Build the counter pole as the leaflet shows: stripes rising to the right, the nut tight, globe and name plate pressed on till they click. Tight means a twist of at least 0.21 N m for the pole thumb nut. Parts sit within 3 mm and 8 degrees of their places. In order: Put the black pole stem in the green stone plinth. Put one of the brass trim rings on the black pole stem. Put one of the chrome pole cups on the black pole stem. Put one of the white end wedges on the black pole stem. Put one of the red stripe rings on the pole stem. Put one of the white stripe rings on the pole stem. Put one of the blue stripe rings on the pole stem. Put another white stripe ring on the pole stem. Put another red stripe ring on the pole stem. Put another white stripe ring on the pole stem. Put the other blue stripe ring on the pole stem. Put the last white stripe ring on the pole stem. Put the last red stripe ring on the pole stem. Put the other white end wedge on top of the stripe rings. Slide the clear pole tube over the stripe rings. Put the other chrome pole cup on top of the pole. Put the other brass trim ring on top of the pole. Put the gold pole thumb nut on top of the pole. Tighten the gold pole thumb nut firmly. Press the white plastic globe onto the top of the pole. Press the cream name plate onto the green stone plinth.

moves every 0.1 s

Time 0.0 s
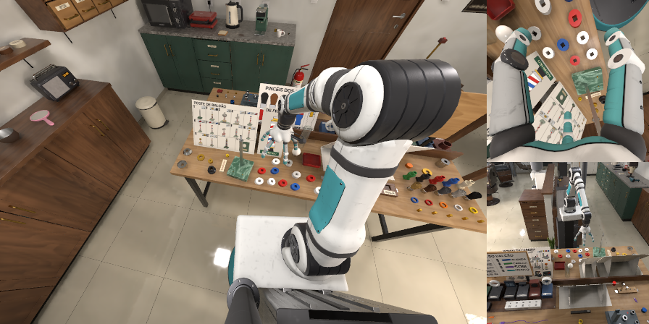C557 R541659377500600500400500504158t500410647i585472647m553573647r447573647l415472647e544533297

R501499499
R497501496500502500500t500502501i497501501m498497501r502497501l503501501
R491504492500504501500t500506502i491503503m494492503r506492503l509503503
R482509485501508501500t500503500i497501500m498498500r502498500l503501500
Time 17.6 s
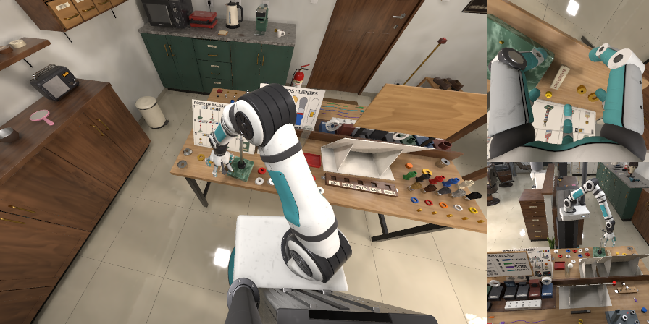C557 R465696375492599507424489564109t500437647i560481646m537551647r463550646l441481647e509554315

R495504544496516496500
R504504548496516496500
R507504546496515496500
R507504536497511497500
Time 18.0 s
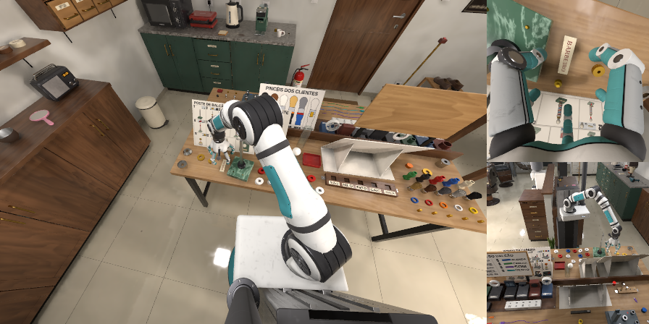C557 R466698394499600501440499580109t500437647i560481646m537551647r463550646l441481647e507567326

R505503524499507498500
R503500512500504500500
hold
R501499499
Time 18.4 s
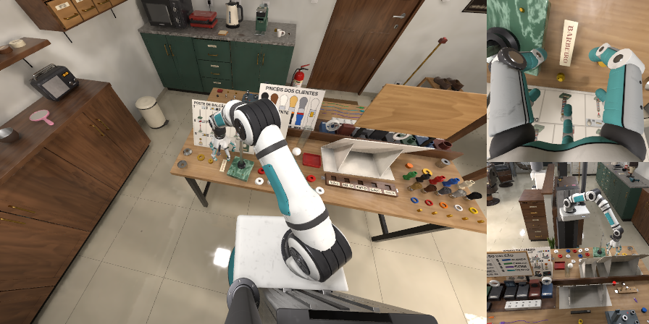C557 R467699399500600500444500583109t500437647i560481646m537551647r463550646l441481647e507573330

hold
hold
B500506500
B501517500
B502531500
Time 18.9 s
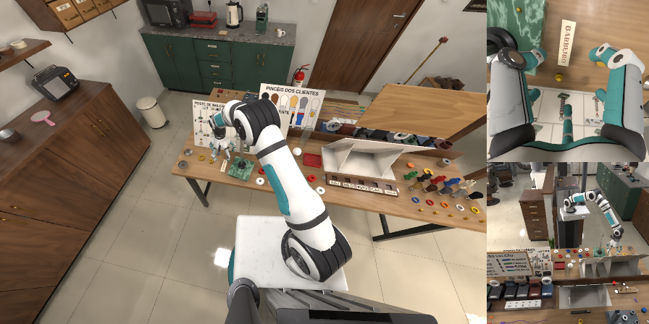C557 R466699399499600500444499583109t500437647i560481646m537551647r463550646l441481647e506573330

R498500499500500499500 B503543500
B503551500
B503554500
B503551500
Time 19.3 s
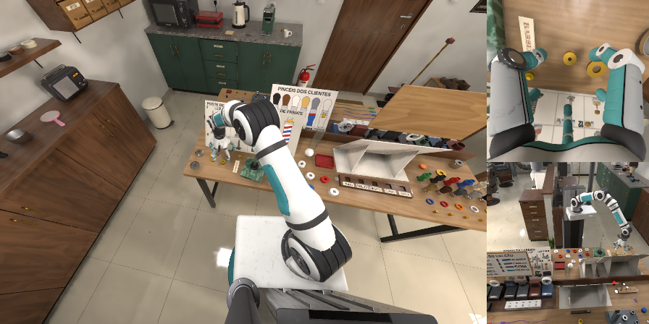C557 R467699399500600500444500583109t500437647i560481646m537551647r463550646l441481647e507573330

B503544500
B502533500
B501520500
hold
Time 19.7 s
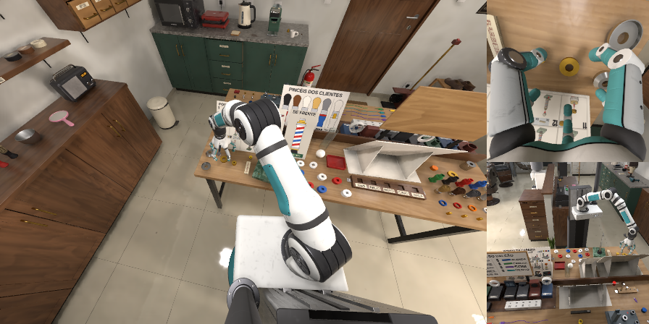C557 R468699399500600500444500583109t500437647i560481646m537551647r463550646l441481647e509572329

hold
hold
hold
hold
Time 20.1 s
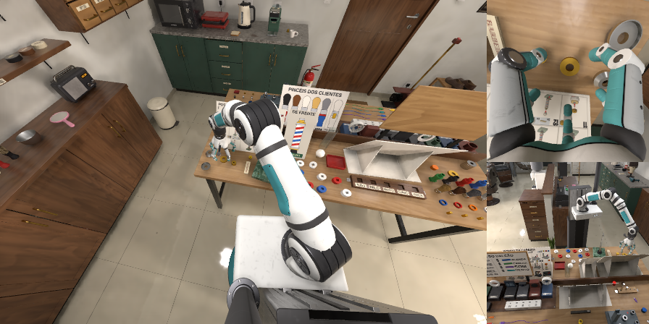C557 R467699399500600500444500583109t500437647i560481646m537551647r463550646l441481647e507573330

hold
hold
hold
Rt500499500i502499500r499501501l498499500
Rt500493501i512496501m504505501r496505501l488496500
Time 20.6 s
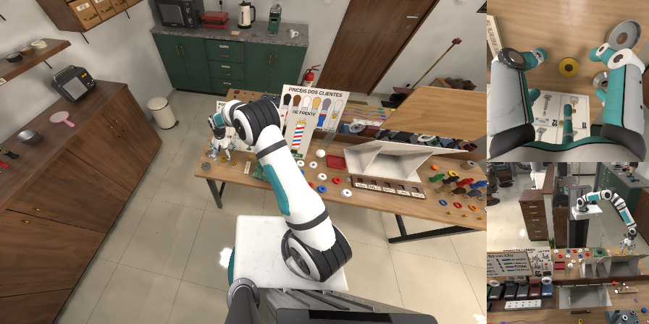C557 R467699399500600500444500583109t500437647i560481646m537551647r463551646l441481647e507573330

Rt500488502i527491498m509513502r491513502l473491498
Rt500478501i540487490m511515501r488517501l463488493
Rt500481499i536488486m512517498r488516499l459487483
Ri525492486m508511498r492510498l474492486
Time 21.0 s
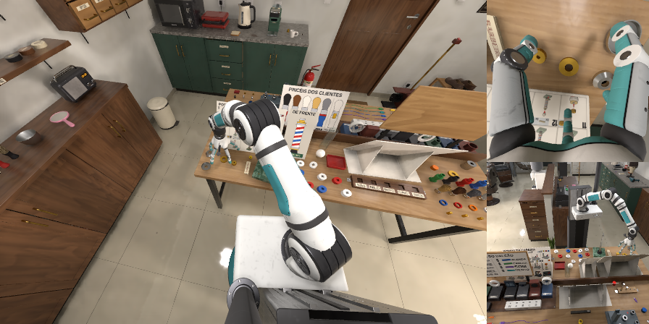C557 R467699399500600500444500583151t500416648i598468640m548567648r451568648l403468641e507573330

Rt500493498i514495490l485495489
Rt500497499i508497493l493498494
Ri504499497
Rt500502500i502499498m499498500r501499500
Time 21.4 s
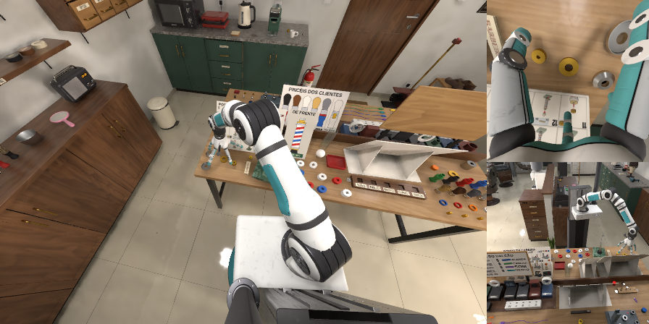C557 R467699399500600500444500583158t500410646i612464629m553573646r447572646l387464629e507573330

R501500499
Rt500503500m499498500r502498500
R501501499t500504500m497497500r503497500
R501501499t500504501i499500501m498497501r502497501l501500501
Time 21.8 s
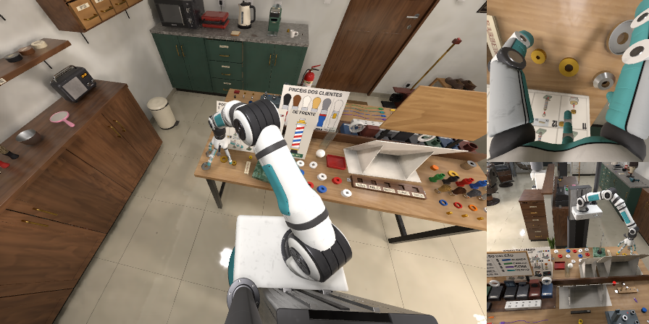C557 R467700399500600500444500583155t500414647i612463629m550569647r450569647l387464629e507573330

R501502499t500499500i501500500m500499500r500499500l500499500
R501502500t500502500m499498500r501498500
R501502500t500505500m497496500r504495500
R501502500t500509500m495493500r505493500l500501500
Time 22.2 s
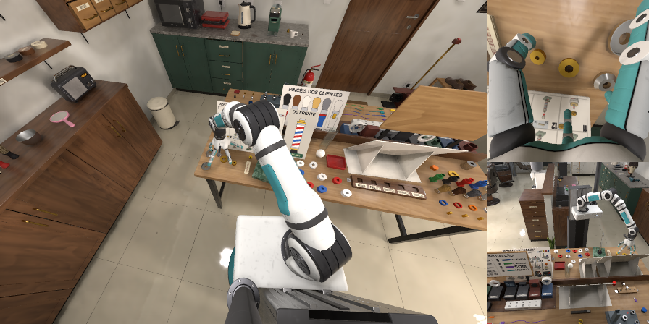C557 R467701399500600500444500583146t500418647i613463629m548566647r453565647l387463629e507574330

R501502499t500510500m494492500r506492500
R501502499t500508499m494492499r506492499
R501502499t500506499m494492499r506492499
R501502499t500505500m494492500r506492500l498499498
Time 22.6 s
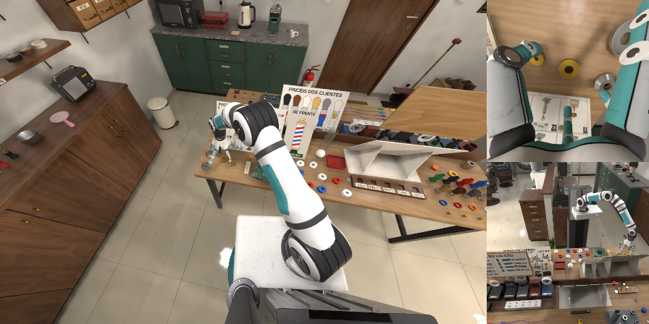C557 R467702400500600500444500583123t500429646i613463629m541556646r460555646l390465632e507575331

R501502499t500506500m494492500r503496500
R501502499t500507500m496495500r504495500
R501502499t500508500m497496500r503496500
R501502499t500508500m497495500r504494500
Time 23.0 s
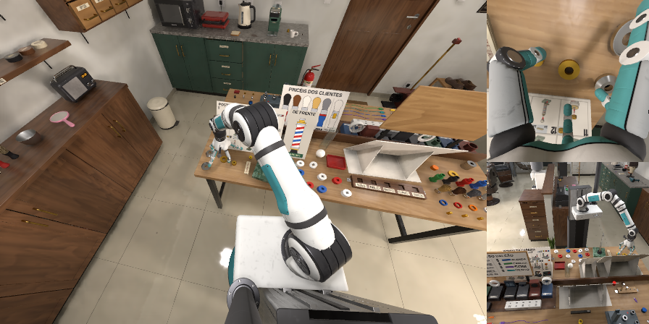C557 R467704400500600500444500583107t500437646i613463629m536549647r464549646l389464631e507576331

R501503499t500508500m495493500r505493500
R501503499t500508500m494491500r506492500
R501503499t500508500m493491500r507491500
R501503499t500509500m493491498r507491499
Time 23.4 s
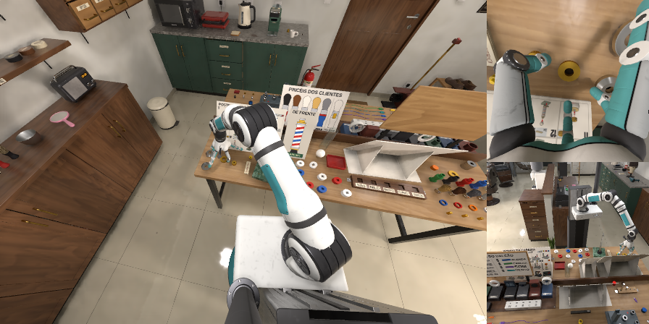C557 R467706400500600500444500583085t500447646i613463629m529540647r471540647l389464631e506577332

R502503499t500510500r506491496
R502504499t500510496m497497499r503496499
R501506499t500506498m497496496r502497497
R500507499t500504497r502497497
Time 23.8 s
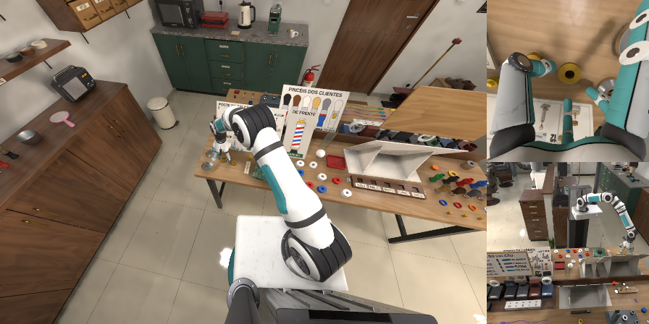C557 R467708399500600500444500583067t500458644i613463629m524533643r475534644l389464631e506578332

R500506500t500502500i499500501m499498500r501498500
R501503500t500507498i497501503m498497500r503496499l500500499
R501501499t500502498i499500500m500499499r501499499l498499498
Rt500503499i499500500m498497498r502497498l499499498
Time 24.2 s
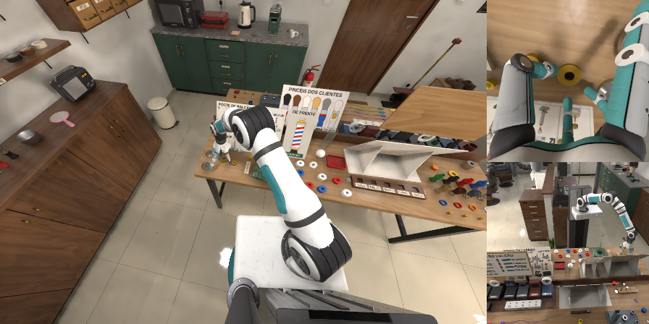C557 R467710400500600500444500583059t500462642i611464631m522531642r478530642l390464632e506580333

Rt500506498i498501502m496494497r504495497l501500500
Rt500499499i504499496m501501499r499501499l497499497
Rt500497499i504499496l498499498
Rl495498495
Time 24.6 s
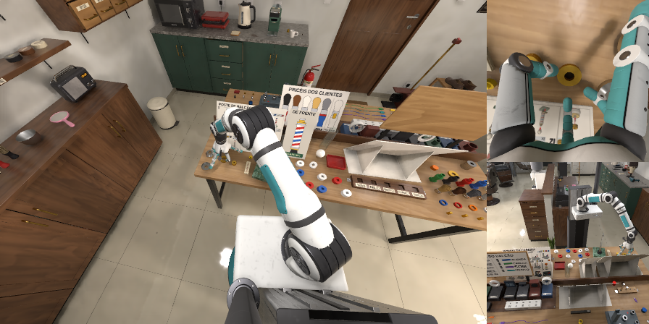C557 R467710400500600500444500583059t500462641i610464632m522530641r478530640l391464633e506580333

hold
Ri502499498
R501501499r500501500
R500505500
R500510500500500501500i504499496
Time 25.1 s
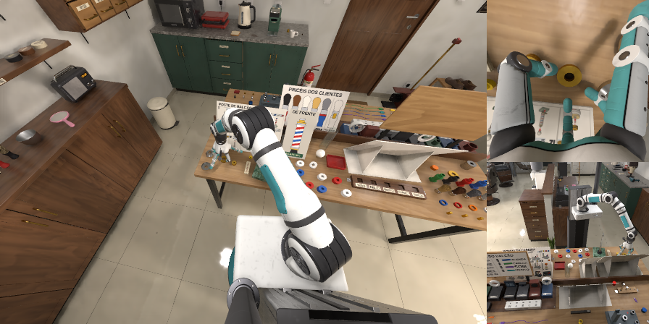C557 R467711400500600500444500583062t500461641i609464633m523531641r477531641l391464633e505581333

R500516500
R500518500
R500514499i503499498
R500508499t500503497i503499497m498498497r502497497l496499496
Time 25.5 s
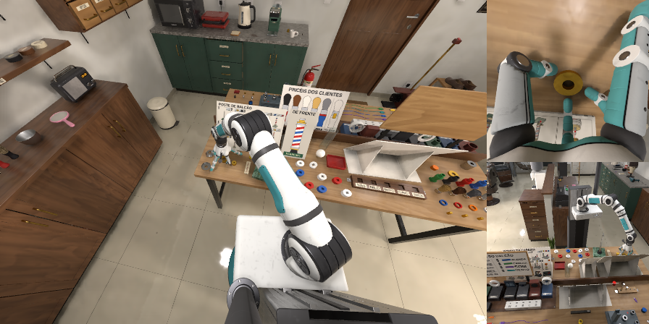C557 R467718400500600500444500583062t500461641i610464632m523531641r477532641l391464633e505586335

R501505499t500504497m499499500r501499500
R501505499t500506498i499500501m497496499r503496499l497500498
R501505500t500510496i494502505m495493497r505493497l500501500
R501506498t500511495i494502505m493492496r506492496l504502503
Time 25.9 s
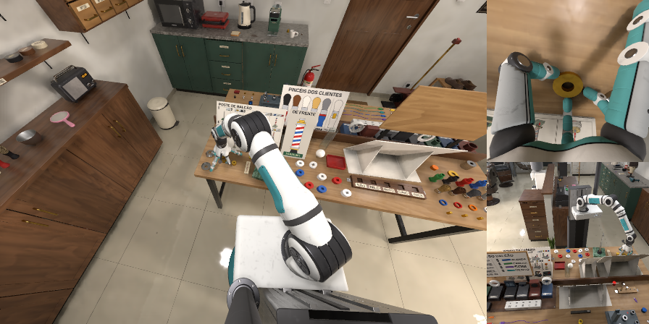C557 R466720401499600500444499583051t500468637i610464631m521527638r480527638l390465632e504587336

Ri494502505l506502505
Rt500505497i494502505m496495497r504496497l506502505
Rt500505497i494502505m496495497r504496497l506502505
Rt500506496i494502504m496495496l506502504
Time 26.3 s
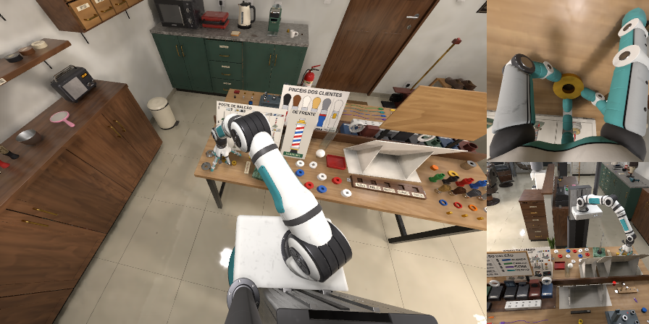C557 R466720401499600500444499583045t500470635i604466637m519525636r482524636l395466637e504588335

Rt500507495i495502504m496495496r504496496l505501504
Rm496494496r504495496
Ri494502504m496494496l506501504
Rt500506496i496501503l505501504
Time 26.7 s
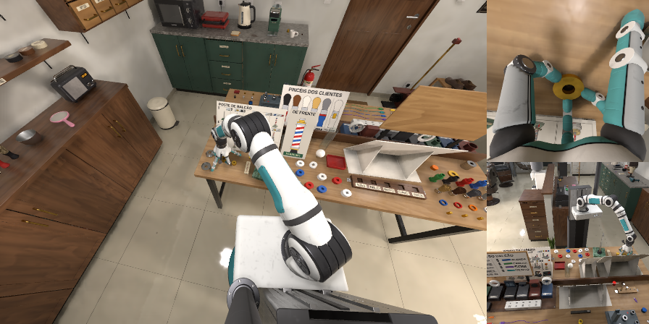C557 R466720400500600500444500583044t500471634i603467638m519525635r482524635l396467637e504588336

R502500498
R501496498
R501492498
R501488499
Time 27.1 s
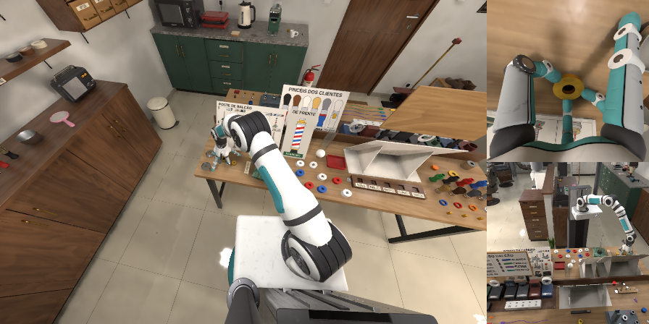C557 R467719400500600500444500583044t500471633i601468639m519525635r482524634l399467639e504587335

R501486500
R501487499
hold
hold
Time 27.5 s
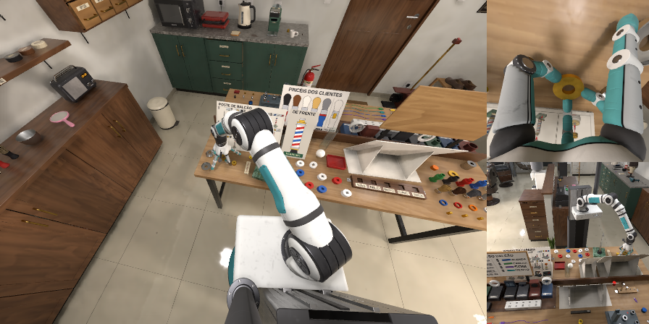C557 R467715400499600500444500583044t500471633i600468640m519525635r482524634l400468640e505584334

hold
R502495499500502500500
R505492497500504500500
R509491494500509500500
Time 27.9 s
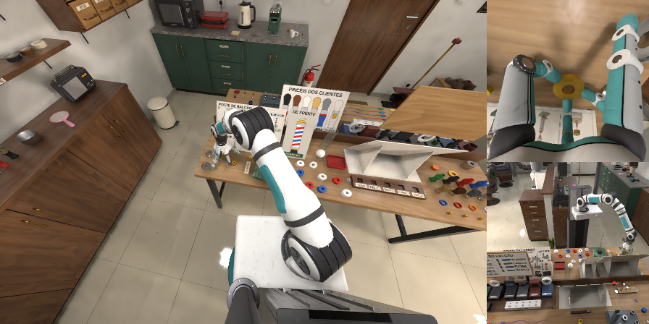C557 R468713399500600500448500585044t500471633i600468640m519525635r482524634l400468640e506582334

R513492491500514500500
R516493490500517500500
R518494488500518500500
R518495488500519500500
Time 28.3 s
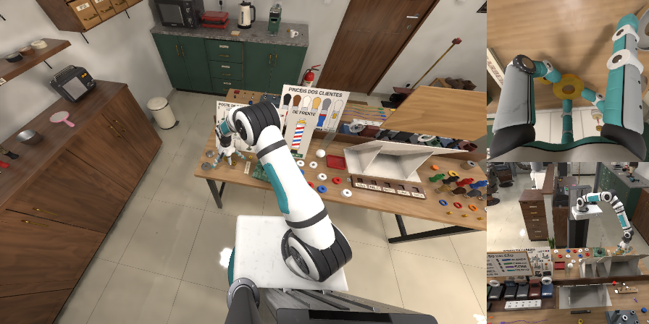C557 R474711395499600500471500596044t500471633i600468640m519525635r482524634l400468640e508576332

R517495487500519500500
R517495488500519500500
R518495488500519500500m496494496r505496497
R519496488500519500500
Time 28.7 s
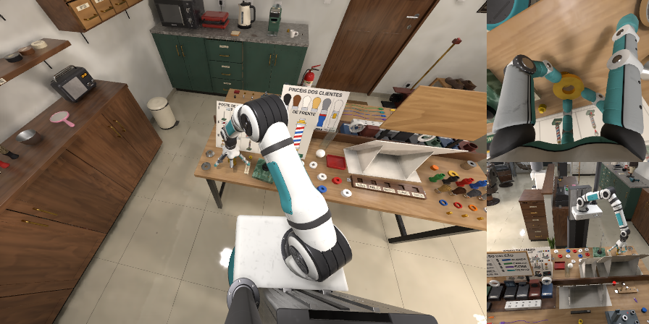C557 R482710390499600500499500600044t500471633i600468640m519525635r482524634l400468640e512570330

R518496488500519500500
R517496488500519500500
R518496487499519500500
R518496487500519500500
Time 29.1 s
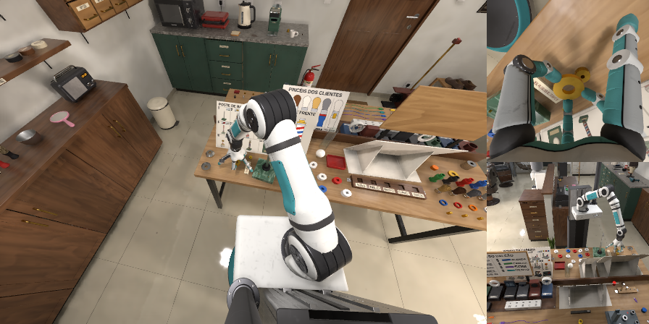C557 R489708385499600500528500596044t500471633i600468640m519525635r482525634l400468640e515565329

R518496487500519500500
R517497488500519500500
R518497488500519499500
R518496489500519499500
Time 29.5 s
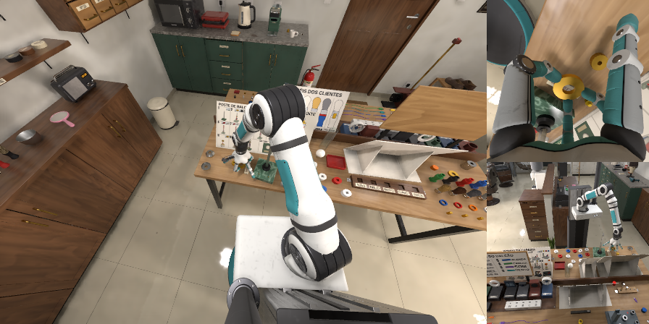C557 R496708381500600501554499584044t500471633i600468640m519525635r482525634l400468640e518561327

R518496488500519500500
R518497488500519500500
R517496488500519500500
R517496488500519500500
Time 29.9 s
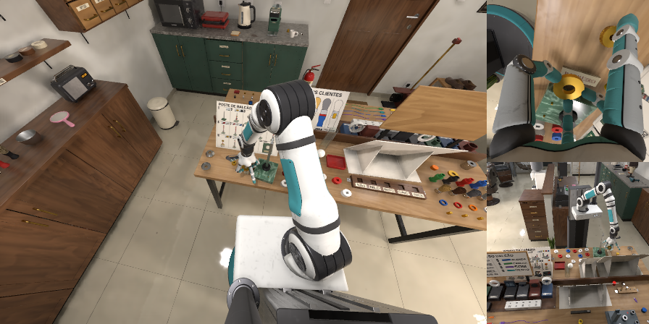C557 R503707376500600500576500565044t500471633i600468640m519525635r482525634l400468640e522558325

R518496488500519500500
R518496488500520500500
R518497488500519500500
R516498488500517500500
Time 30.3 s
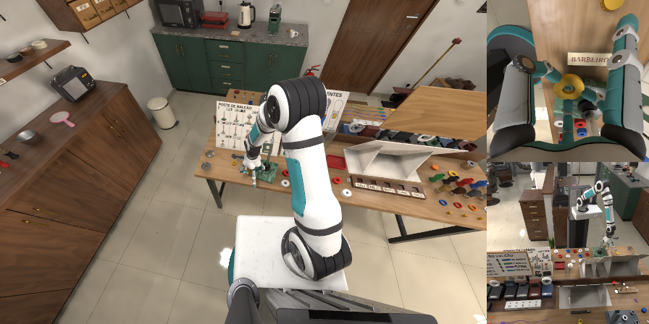C557 R511706371500600501591500541044t500471633i600468640m519525635r482525634l400468640e526554323

R514500490500515500500
R510502493500510500500
R506503496500506500500
R503502498
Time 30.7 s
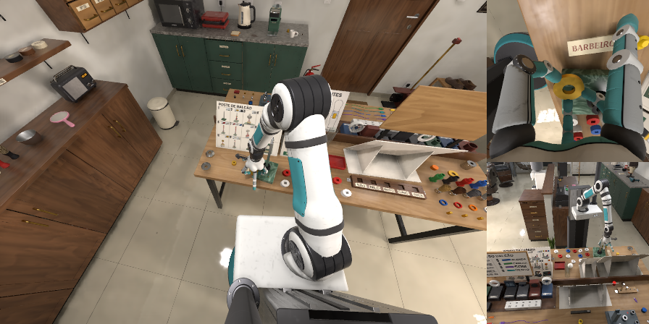C557 R514707369500600500596500528044t500471633i600468640m519525635r482525634l400468640e527554323

hold
Rt500505498m495494496
hold
hold
